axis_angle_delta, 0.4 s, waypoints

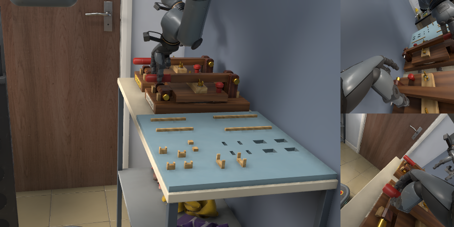R 424 17 905, 0 0 -100, 14 99 0, 20, tips 19 28 123, 25 65 124, 6 65 124, -14 43 56. L 652 234 979, 8 -19 -98, -38 90 -21, 56, tips 17 3 124, 28 -95 125, 6 -44 75, -13 -41 66. Base. Camera -91 -1167 1246, 41 85 -34, 91 -41 6

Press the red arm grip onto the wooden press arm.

right position: -0.2 0.3 0.0; gripper: 0.6; thumb: 0.4 4.0 -1.9; index: -0.2 -1.9 -0.7; middle: 0.0 -2.1 -1.0; ring: 0.0 0.0 0.0
left position: 0.0 0.0 0.0; gripper: 5.6; thumb: 0.1 -0.1 0.0; index: 0.0 -0.1 0.0; middle: 0.0 0.0 0.0; ring: 0.0 0.0 0.0
